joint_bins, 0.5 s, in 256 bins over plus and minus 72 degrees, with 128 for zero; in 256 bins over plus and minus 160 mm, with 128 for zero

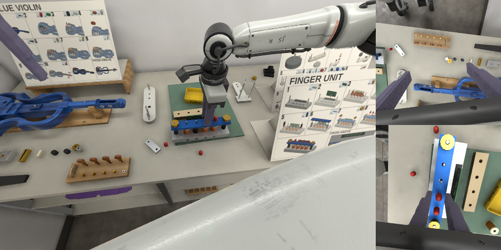R joints 104 49 -109 112 -84 80 -14, 422 -214 109, 0 0 -100, 97 -25 0, 30. L joints 112 37 -81 81 -75 115 -131, 483 219 346, 0 0 -100, 0 100 0, 128. Torso joints 400. Base. Head -22 53. Camera 139 -28 510, 56 -22 -80, -37 -93 0

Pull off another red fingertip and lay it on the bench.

128 128 128 128 128 128 128 20 128 128 128 128 128 128 128 255 128 128 128 128 128 128
